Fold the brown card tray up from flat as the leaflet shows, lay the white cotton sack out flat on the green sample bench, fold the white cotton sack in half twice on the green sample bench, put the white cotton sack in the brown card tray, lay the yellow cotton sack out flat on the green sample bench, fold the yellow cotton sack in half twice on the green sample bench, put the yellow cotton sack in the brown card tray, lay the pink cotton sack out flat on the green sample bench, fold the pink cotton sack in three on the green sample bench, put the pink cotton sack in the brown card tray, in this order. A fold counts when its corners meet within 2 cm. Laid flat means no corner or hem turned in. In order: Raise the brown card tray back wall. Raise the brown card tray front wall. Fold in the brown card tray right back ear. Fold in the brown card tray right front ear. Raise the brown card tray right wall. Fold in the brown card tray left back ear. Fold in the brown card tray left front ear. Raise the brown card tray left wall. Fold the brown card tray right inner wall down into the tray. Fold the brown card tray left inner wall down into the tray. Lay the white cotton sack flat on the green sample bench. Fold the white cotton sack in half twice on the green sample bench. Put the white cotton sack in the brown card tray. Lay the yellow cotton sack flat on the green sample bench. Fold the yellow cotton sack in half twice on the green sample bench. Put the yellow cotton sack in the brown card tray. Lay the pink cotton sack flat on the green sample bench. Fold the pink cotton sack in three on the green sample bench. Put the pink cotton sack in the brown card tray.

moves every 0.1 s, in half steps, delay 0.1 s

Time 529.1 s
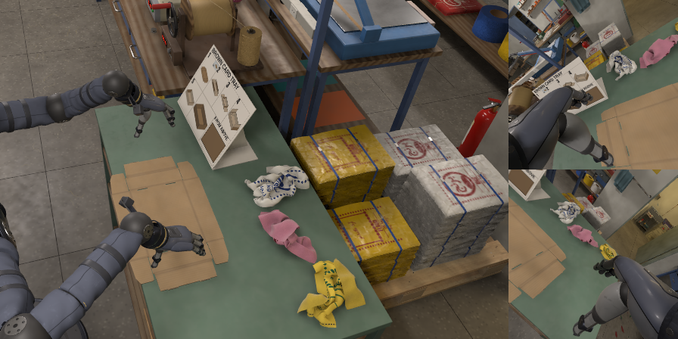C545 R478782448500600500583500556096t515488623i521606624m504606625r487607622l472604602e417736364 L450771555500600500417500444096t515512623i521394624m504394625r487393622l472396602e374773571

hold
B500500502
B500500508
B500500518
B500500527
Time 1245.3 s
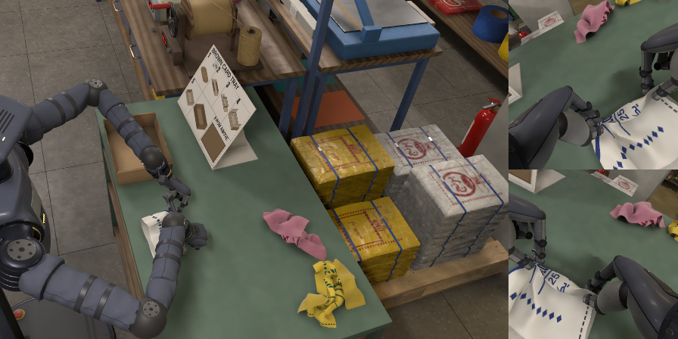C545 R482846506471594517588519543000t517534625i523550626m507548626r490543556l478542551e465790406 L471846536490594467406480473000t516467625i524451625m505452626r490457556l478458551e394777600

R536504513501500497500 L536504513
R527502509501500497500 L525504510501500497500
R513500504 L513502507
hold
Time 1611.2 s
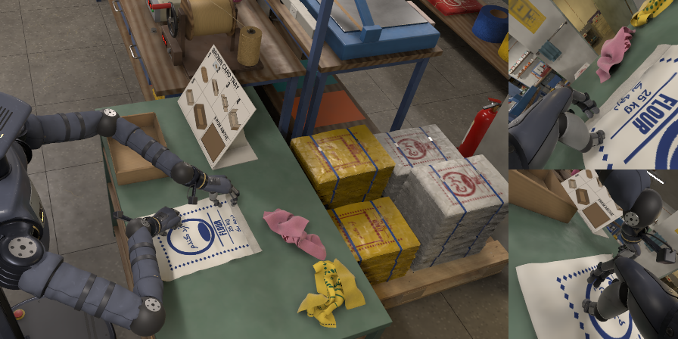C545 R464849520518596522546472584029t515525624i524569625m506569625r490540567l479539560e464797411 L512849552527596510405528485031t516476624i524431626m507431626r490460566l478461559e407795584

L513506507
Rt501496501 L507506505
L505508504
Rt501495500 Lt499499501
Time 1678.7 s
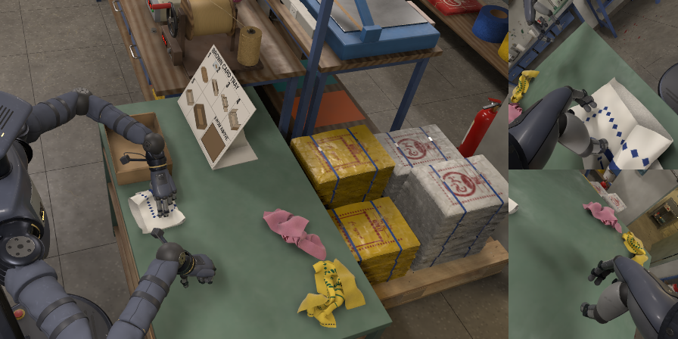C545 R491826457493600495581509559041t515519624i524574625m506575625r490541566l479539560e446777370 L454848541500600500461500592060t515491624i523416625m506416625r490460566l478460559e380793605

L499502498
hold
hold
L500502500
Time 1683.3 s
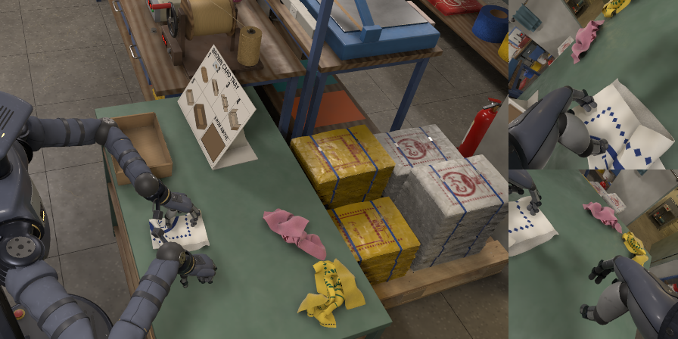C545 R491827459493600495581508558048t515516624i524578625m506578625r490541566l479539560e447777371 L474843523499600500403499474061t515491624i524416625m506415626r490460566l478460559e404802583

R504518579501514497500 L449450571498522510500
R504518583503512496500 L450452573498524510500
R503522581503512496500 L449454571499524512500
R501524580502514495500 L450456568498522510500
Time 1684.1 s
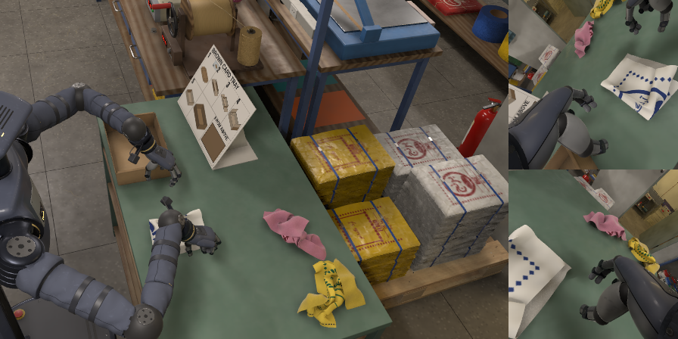C545 R492837493498600498591503541048t515515624i524578625m506579625r490541566l479539560e464787402 L454823551487599501401487503061t515491624i524416625m506415625r490460566l478460559e379788607

R498528548501506497500 L482492523500504500500
R497514524501504497500 L492496511
R498506505
hold
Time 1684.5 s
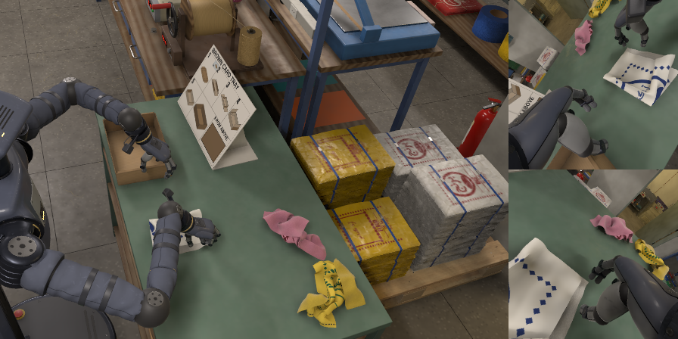C545 R492844505500600499593501536048t515515624i524578625m506579625r490541566l479539560e466792414 L450821557487599501401487507061t515491624i524416625m506415625r490460566l478460559e372786610

hold
hold
hold
R498508501
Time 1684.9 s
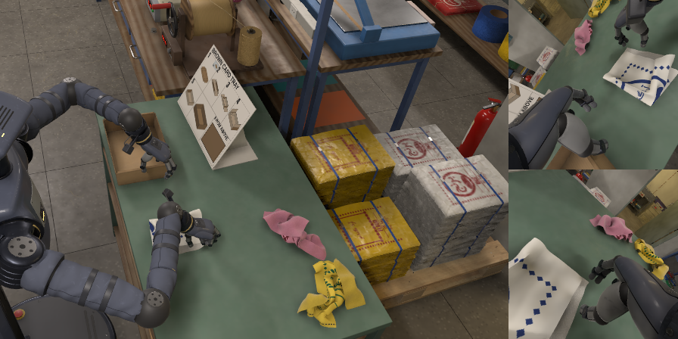C545 R492844504500600500593500536048t515515624i524578625m506579625r490541566l479539560e466792414 L450821556486599501401486507061t515491624i524416625m506415625r490460566l478460559e373786610

R496518502
R496526502
R500526500
R500520500
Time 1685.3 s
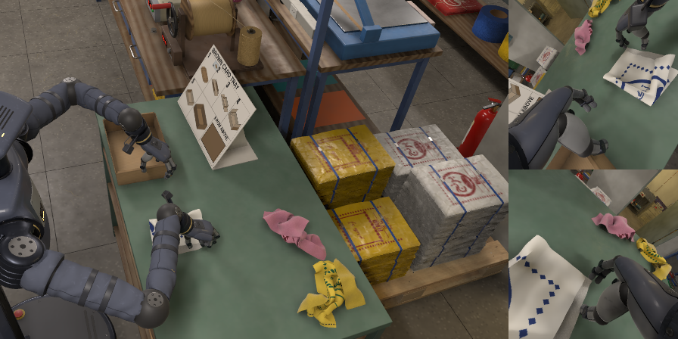C545 R492847505500600500593500536048t515515624i524578625m506579625r490541566l479539560e466794415 L450821556486599501401486507061t515491624i524416625m506415625r490460566l478460559e373786610

R500514500
hold
R500502500
hold
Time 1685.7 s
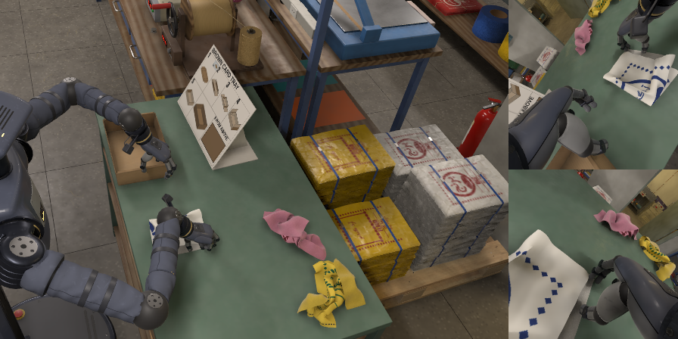C545 R492851505500600500593500536048t515515624i524578625m506579625r490541566l479539560e465796415 L450821556486599501401486507061t515491624i524416625m506415625r490460566l478460559e373786610

hold
R500496500500504500500
R499490498500510500500
R500492500500514500500
R502498499500516500500
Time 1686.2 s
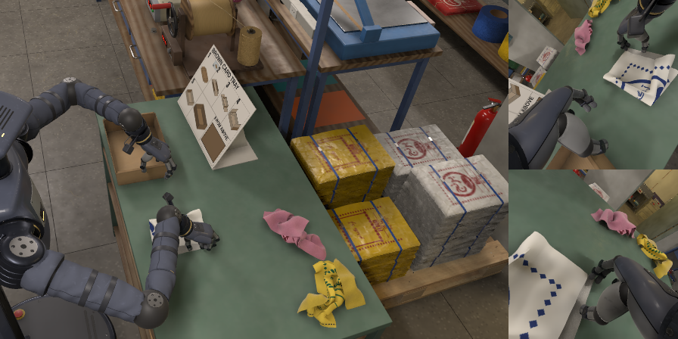C545 R492850505500600500595500531048t515515624i524578625m506579625r490541566l479539560e465796415 L450821556486599501401486507061t515491624i524416625m506415625r490460566l478460559e373786610

R500506500500512500500
R499510498
hold
hold
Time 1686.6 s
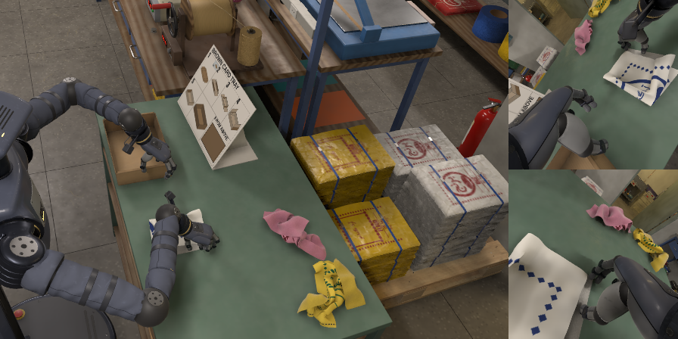C545 R492851505500600500597500525048t515515624i524578625m506579625r490541566l479539560e465797417 L450821556486599501401486507061t515491624i524416625m506415625r490460566l478460559e373786610

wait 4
R502502499
Re502494499
hold
hold
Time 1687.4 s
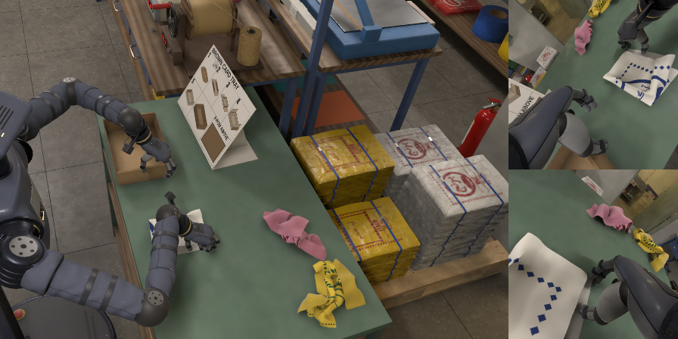C545 R492851504500600500597500525049t515515624i524578625m506579625r490541566l479539560e465796417 L450821556486599501401486507061t515491624i524416625m506415625r490460566l478460559e373786610

hold
R500504500t500501500
R500506500
hold
R500508500i500500501
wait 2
Rt500505500i500494500m500495500
hold
R499510498t500505500i500494500m500495500
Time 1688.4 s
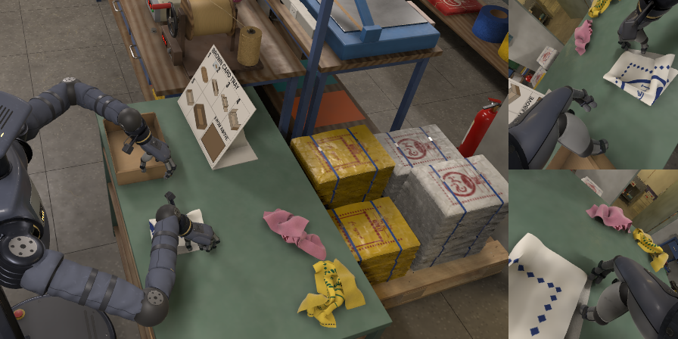C545 R492851505500600500597500525047t515515624i523577626m506578625r490541566l479539560e465796417 L450821556486599501401486507061t515491624i524416625m506415625r490460566l478460559e373786610

Rt500505500i500494500m500495500
Ri500494500m500495500
Rt500504500i500494500m500495500
Rt500505500i500494500m500495500
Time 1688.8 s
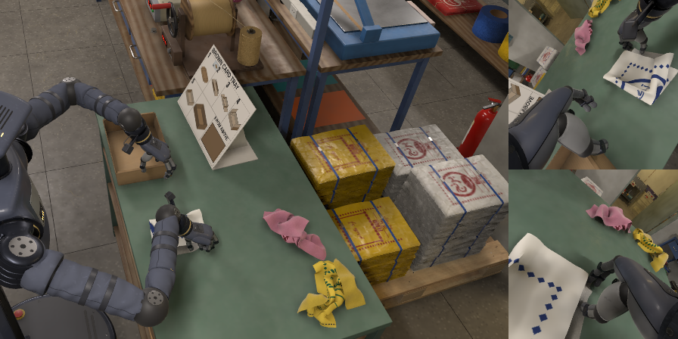C545 R492851504500600500597500525035t515520624i524569626m506571625r490541566l479539560e465796417 L450821556486599501401486507061t515491624i524416625m506415625r490460566l478460559e373786610

Rt500505500i500494500m500495500
Rt500505500i500494500m500495500
Rt500505500i500494500m501495500
Rt500506500i500494500m501495500
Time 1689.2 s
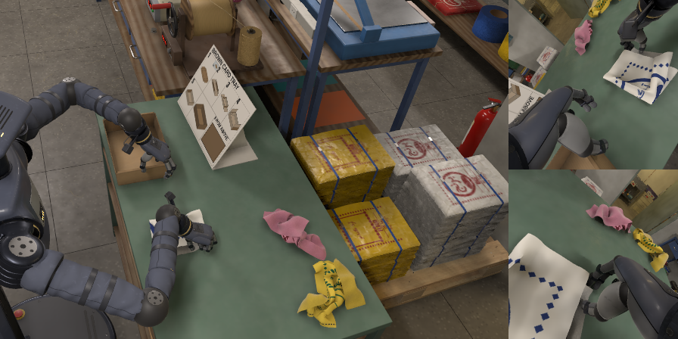C545 R492851504500600500597500525025t515523625i524562626m506564625r490541566l479539560e465796417 L450821556486599501401486507061t515491624i524416625m506415625r490460566l478460559e373786610

R500508500t500506500i500494500m500495500
Rt500506500i500494500m500495500
Rt501506500i500494500m500495500
R499510498t501506500i500494499m500495500
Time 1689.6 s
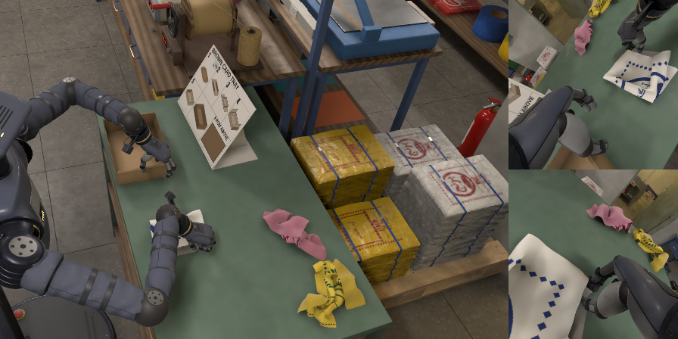C545 R492851505500600500597500525012t514529625i524554626m506558625r490541566l479539560e465796417 L450821556486599501401486507061t515491624i524416625m506415625r490460566l478460559e373786610

Rt501507500i500494499m500495500
Rt500507500m500495500
Rt500507500m500495500
R502510499t500502499m500495500
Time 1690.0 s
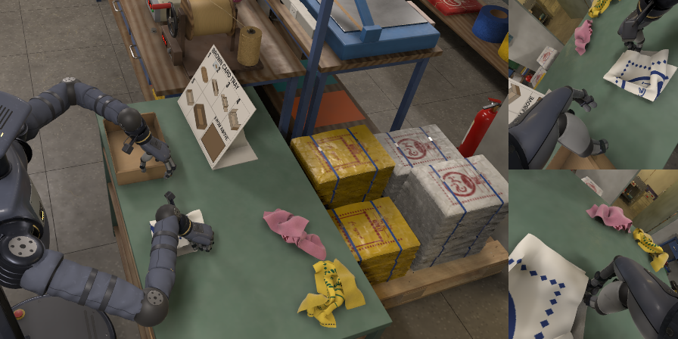C545 R492851504500600500597500525002t515534625i524550625m507552625r490541566l479539560e465796417 L450821556487599501401486507061t515491624i524416625m506415625r490460566l478460559e373786610

Rt501508498i499495499m500498499
Rt501513496i498494498m499497498r500500498l500500498
Rt502518495i497492497m499496497r500500497
Rt503523491i495488495m499492495l501500497
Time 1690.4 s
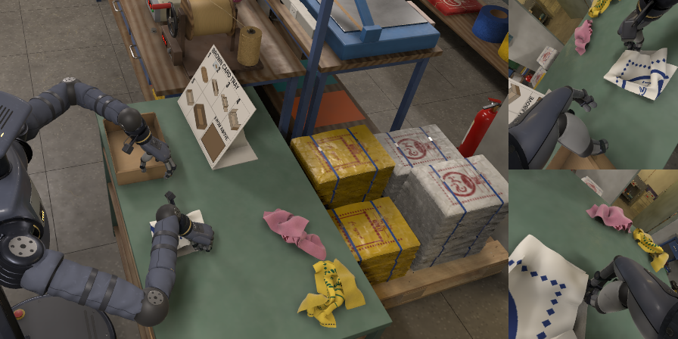C545 R492851505500600500597500525000t514537625i525549625m506548625r490541566l479539559e465796417 L450821556486599501401486507061t515491624i524416625m506415625r490460566l478460559e373786610

R501506497t504525490i495487494m499491495r500500497
R501502497r500500497l501501497
R501494497
R502472495r500500497l500500498
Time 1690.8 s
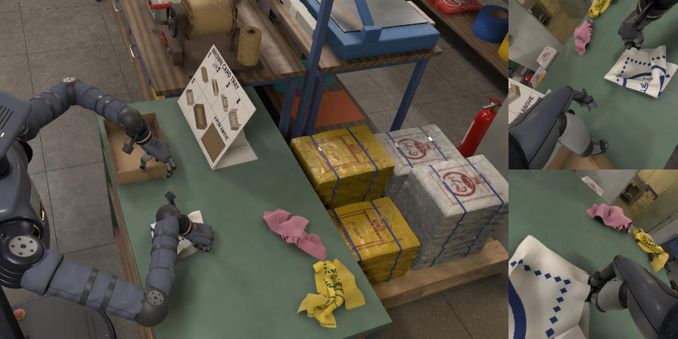C545 R492851504500600500597500525000t515540624i526548625m506546623r490541562l479539556e465796417 L450821556486599501401486507061t515491624i524416625m506415625r490460566l478460559e373786610

R504450491i493488495l500500498
R503446489r500500497l500500498
R501458493l500501498
R501476497i497486494r499501498l500501498
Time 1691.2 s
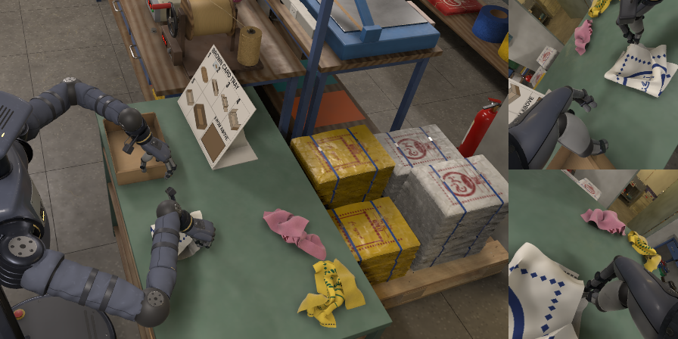C545 R493842502500600500597500525000t513540624i523549625m506546624r491540559l479540553e466793415 L450821556486599501401486507061t515491624i524416625m506415625r490460566l478460559e373786610

R502492499
Rl500501499
Rr500501499
hold
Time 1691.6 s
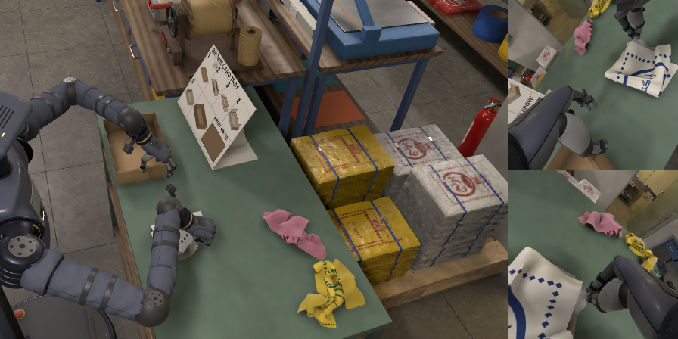C545 R493839502500600500597500525000t512538625i518549625m506544622r490541557l478541551e466791414 L450821556486599501401486507061t515491624i524416625m506415625r490460566l478460559e373786610

Rr500502499
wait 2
R500496500
R504482503500504500500 L497500504
R510466506500508500500 L496500506500498500500
R515446512500512500500e510470524 L497500511500496500500
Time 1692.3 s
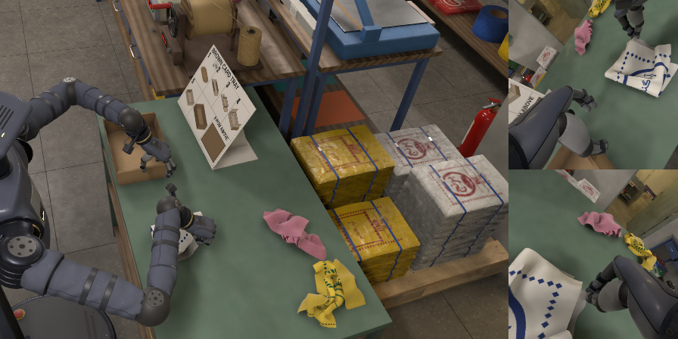C545 R493838502500600500597500523000t513538625i518549625m506544623r490543556l478542551e467791415 L450821557486599501401486507061t515491624i524416625m506415625r490460566l478460559e372786610

R519430515500514500500e513458529 L496500513500496500500
R522424516500516500500 L494500514500496500500
R523424518500516500500 L493500513500496500500
R524426521499516498500 L497500511500496500500
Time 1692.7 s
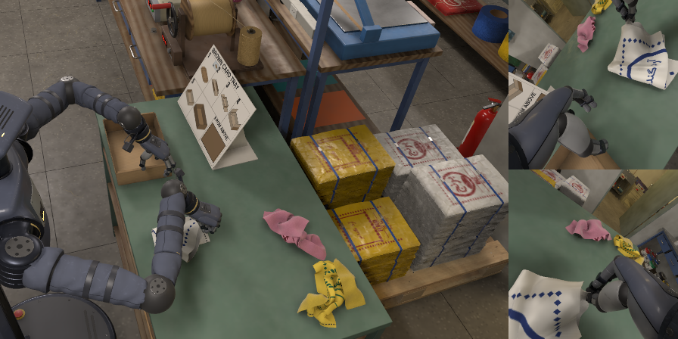C545 R497824505500600500599500513000t513538625i518549625m506544623r490543556l478542551e469783421 L449822559486599501401486504061t515491624i524416625m506415625r490460566l478460559e370786611

R528430524499518498500 L498504510499494498500
R534438532500522500500 L501510511501492497500
R537444542500524500500 L501516511501492497500
R539446545500524500500 L502518508500492496500
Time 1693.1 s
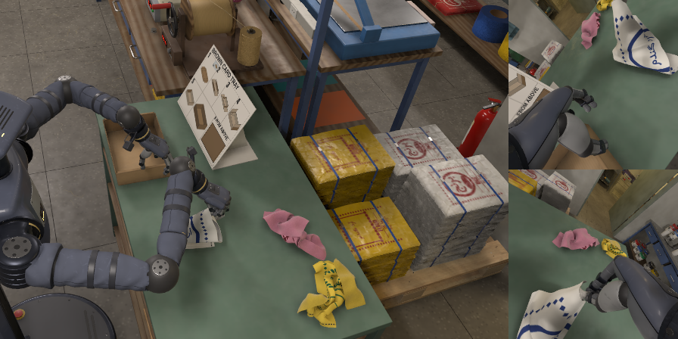C545 R504809511500600500600500499000t513538625i518549625m506544623r490543556l478542551e470776431 L448823562487599500401487499061t515491624i524416625m506415625r490460566l478460559e368786611

R541446544499524498500 L502518508500492496500
R541444544499524498500 L502518508500492496500
R538446544499522498500 L502518508501492497500
R532458536502518499500 L503514505501494497500
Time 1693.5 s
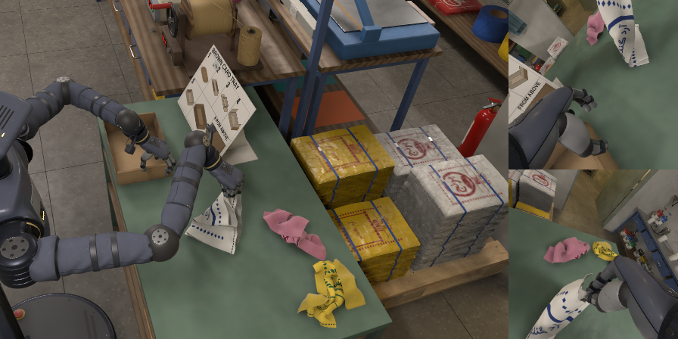C545 R513797520500600499598500480000t513538625i518549625m506544623r490543556l478542551e468768449 L449827564490600500401490493061t515491624i524416625m506415625r490460566l478460559e366788611

R522470525502514499500 L502510504501496497500
R513484512
hold
hold
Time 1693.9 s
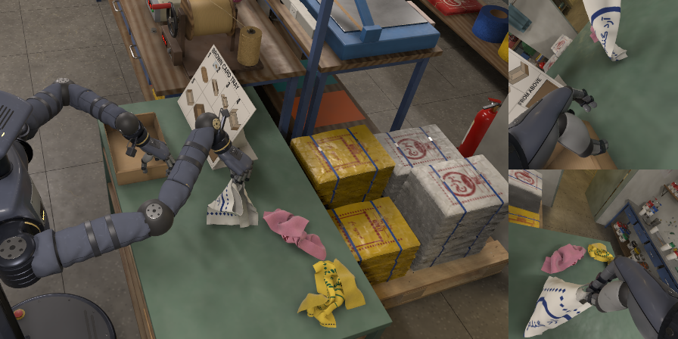C545 R518790526499600500596501470000t513538625i518549625m506544623r490543556l478542551e463762461 L449829565492600500401492490061t515491624i524416625m506415625r490460566l478460559e365789611

hold
hold
hold
hold
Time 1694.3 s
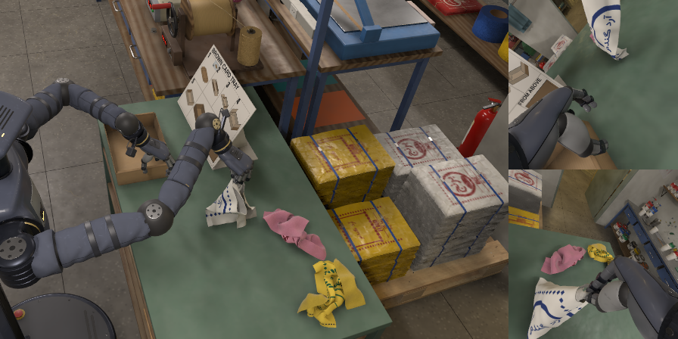C545 R518790526500600500596500471000t513538625i518549625m506544623r490543556l478542551e463762461 L449829565492600500401492490061t515491624i524416625m506415625r490460566l478460559e365789611

hold
hold
hold
hold
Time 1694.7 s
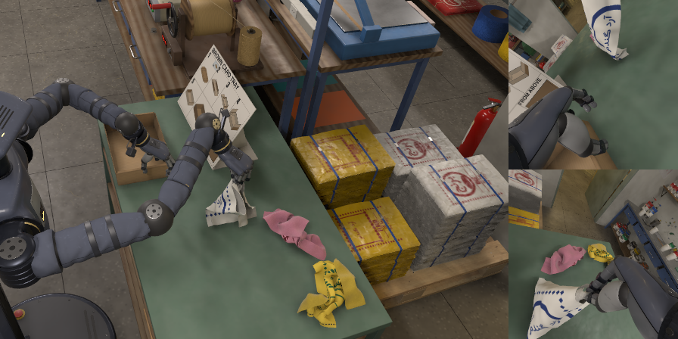C545 R518790526500600500596500471000t513538625i518549625m506544623r490543556l478542551e463762461 L449829565492600500401492490061t515491624i524416625m506415625r490460566l478460559e365789611

hold
hold
hold
hold
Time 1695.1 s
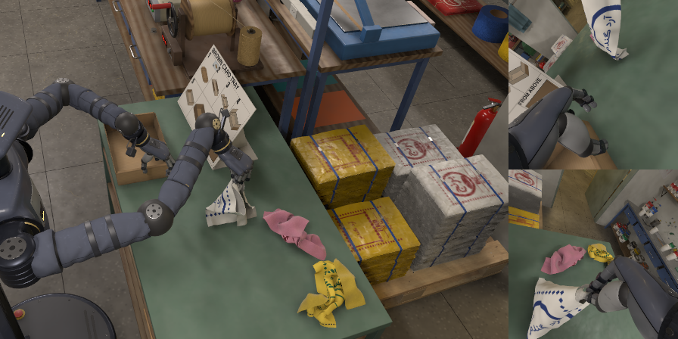C545 R518790526500600500596500471000t513538625i518549625m506544623r490543556l478542551e463762461 L449829565492600500401492490061t515491624i524416625m506415625r490460566l478460559e365789611

hold
hold
hold
hold
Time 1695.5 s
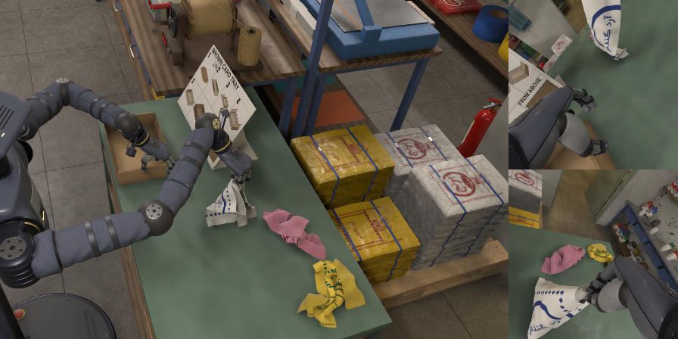C545 R518790526500600500596500471000t513538625i518549625m506544623r490543556l478542551e463762461 L449829565492600500401492490061t515491624i524416625m506415625r490460566l478460559e365789611

hold
hold
hold
hold
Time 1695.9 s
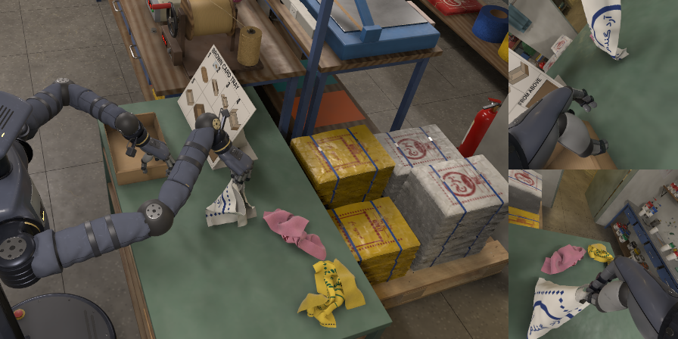C545 R518790526500600500596500471000t513538625i518549625m506544623r490543556l478542551e463762461 L449829565492600500401492490061t515491624i524416625m506415625r490460566l478460559e365789611

hold
R500498500
R500494500e500486500 L500494500
R500484500e499478498 L500484500e500482500
R499472498e500472500 L500472500e500470500
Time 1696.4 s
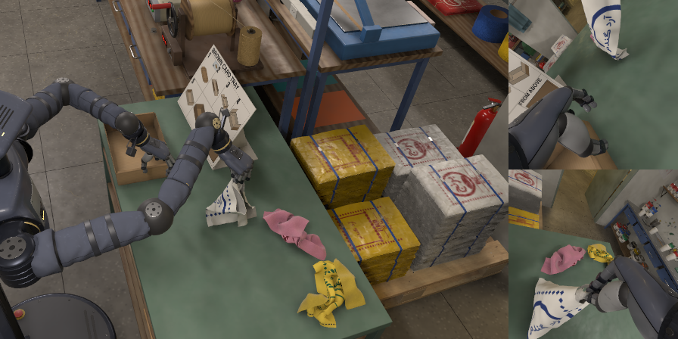C545 R518789526500600500596500471000t513538625i518549625m506544623r490543556l478542551e463761461 L450828565492600500401492490061t515491624i524416625m506415625r490460566l478460559e365789611

R499464498e500464500 L499464498e500462500
R499454498e498456501 L499454498e500458500
R500450500e499456503 L500450500e500458500
R500450500e499456503 L500450500e500456500
